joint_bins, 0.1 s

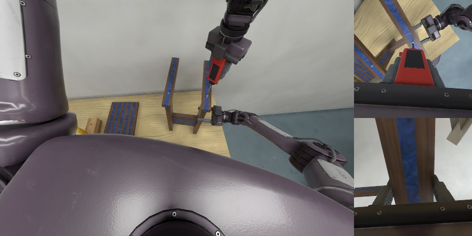R joints 44 34 -85 59 -23 68 26, 456 -34 280, -12 99 1, -99 -12 0, 64. L joints 135 -1 -120 85 -64 48 -34, 473 -39 581, 0 0 -100, -49 -87 0, 42. Torso joints 923. Base. Camera 112 15 892, 42 11 -90, 25 -97 0

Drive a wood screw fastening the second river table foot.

128 128 128 128 128 128 128 125 128 128 128 128 128 128 128 74 128 128 128 128
